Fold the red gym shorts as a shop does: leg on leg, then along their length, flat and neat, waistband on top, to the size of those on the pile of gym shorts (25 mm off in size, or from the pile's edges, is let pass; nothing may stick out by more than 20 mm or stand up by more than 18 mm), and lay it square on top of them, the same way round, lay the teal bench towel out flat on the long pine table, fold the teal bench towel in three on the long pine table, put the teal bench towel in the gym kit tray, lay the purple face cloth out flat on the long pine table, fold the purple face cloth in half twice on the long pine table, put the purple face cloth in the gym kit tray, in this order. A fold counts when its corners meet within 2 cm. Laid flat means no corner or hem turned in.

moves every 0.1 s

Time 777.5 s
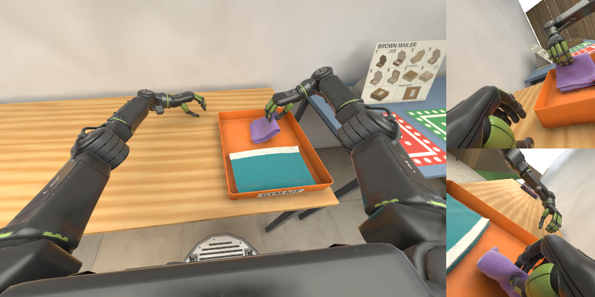C552 R550610374474596489404473491009t519539623i521563626m504562625r487557621l472558609e583566311 L471611390558581508431555453031t515476624i521430625m504430625r487430622l472427609e423573303 E495552

R506508498500500496500
R505508498501500496500
R505509498501500496500
R505509498500500496500
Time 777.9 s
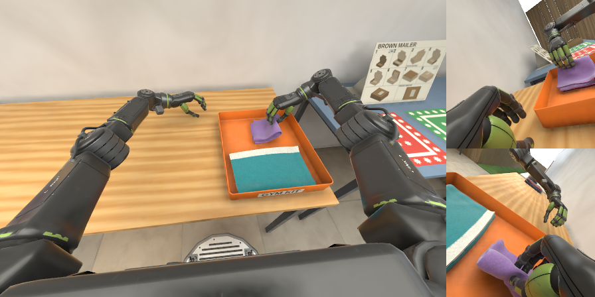C552 R553615374480597490403479491009t519538623i521562625m504561625r487557621l472558609e582566311 L471611390558581508431555453031t515476624i521430625m504430625r487430622l472427609e423573303 E495552

R504509498500500496500
R503508498501500496500
R502508498501500496500
R502507498500500496500
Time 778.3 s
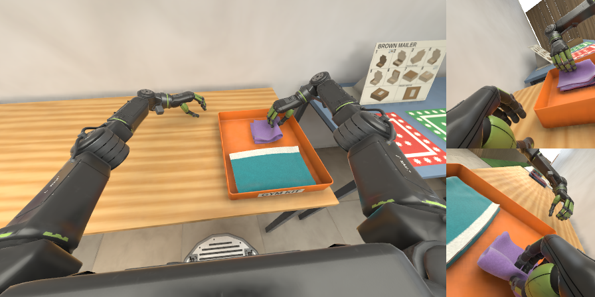C552 R555619374485598490402484491009t519538623i521562625m504561625r487557621l472558609e581567311 L471611390558581508431555453031t515476624i521430625m504430625r487430622l472427609e423573303 E495552

R501507498500500496500
R500506498501500496500
R501506498501500496500
R501505498500500497500
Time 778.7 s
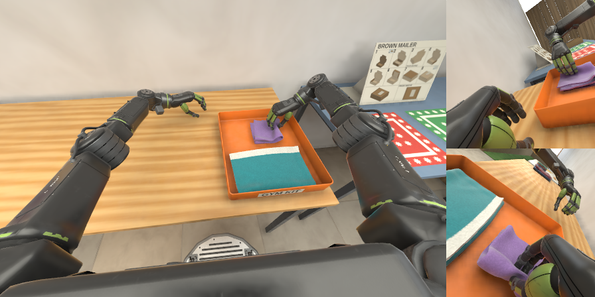C552 R556623374491599491401490491009t519538624i521562625m504561625r487557621l472558609e581568311 L471611390558581508431555453031t515476624i521430625m504430625r487430622l472427609e423573303 E495552

R500504498500500497500
R499503498
Rr500499500
R499500497500500499500
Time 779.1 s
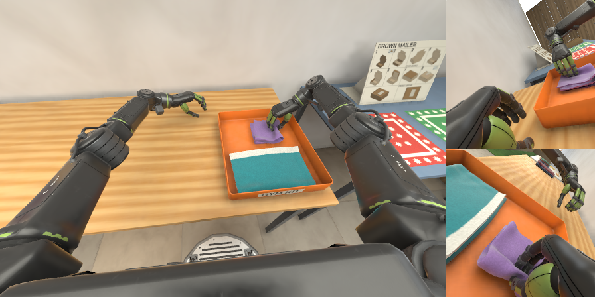C552 R556624374493599491401492491009t519538624i521562625m504561625r487556621l472558609e580568311 L471611390558581508431555453031t515476624i521430625m504430625r487430622l472427609e423573303 E495552

hold
hold
R499498498
hold
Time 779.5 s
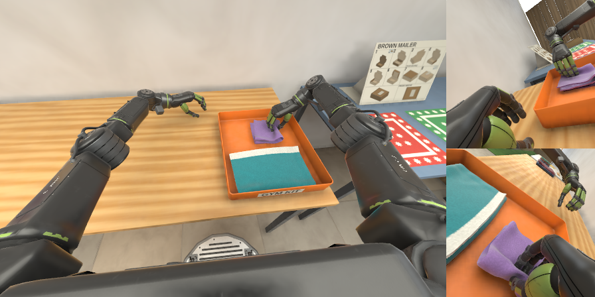C552 R556624374494599491401493491009t519538624i521562625m504561625r487556622l472558609e580568311 L471611390558581508431555453031t515476624i521430625m504430625r487430622l472427609e423573303 E495552

hold
R500499498500500499500t499515494i499489497
R500498498t498512496i500491498m500497499
R500498498t498510496i500492498
R501498498501500499500t498507497i500494498m500498499r500501500l500501500
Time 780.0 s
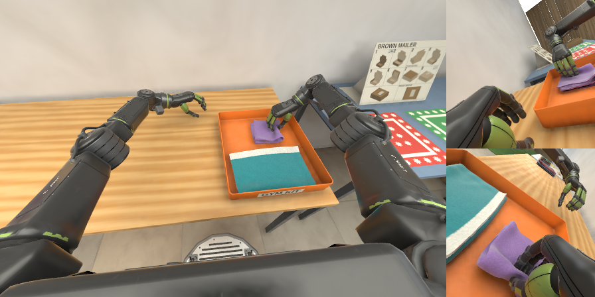C552 R557624374494599490401494491010t518537624i521561626m504561625r487556622l472558609e580568311 L472611390558581508431555453031t515476624i521430625m504430625r487430622l472427609e423573303 E495552

Rt497499499i500499499m500501500r500506500l500506500
R501498497500500499500t497494500i500503500m500503500r500508500l500508500
R500498497500500498500t497492500i500506500m500506500r501509500l500508500
R501498498t497492500i500506500m500507500r500507500l500507500
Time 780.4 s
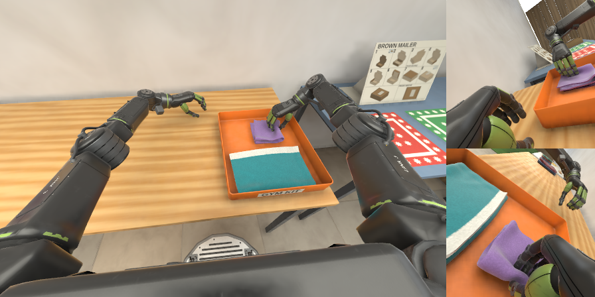C552 R557624374496600491401496491019t516530624i521564625m504564625r487564622l472565609e581568311 L472611390558581508431555453031t515476624i521430625m504430625r487430622l472427609e423573303 E495552

R501498498500500499500t498492500i500507500m500506500r500506500l500507500
R501497498500500499500m500504500r500505500l500506500
R501496498500500498500t500496500i500504500m500504500r500505500l500505500
R501496498500500498500l500503500
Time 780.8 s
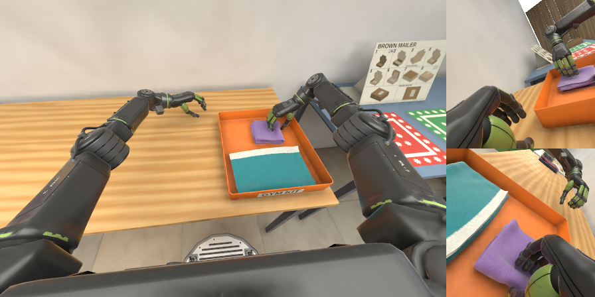C552 R558624374498600491400497491033t514522624i521571625m504570625r487571622l472573609e581567311 L472611390558581508431555453031t515476624i521430625m504430625r487430622l472427609e423573303 E495552

R501495498501500498500t501498500i500502500m500503500r500503500l500503500e503494500
R501493497501500498500r500502500
R502490497500501498500t500498500i500502500m500502500r500502500l500502500
R500489497500501499500
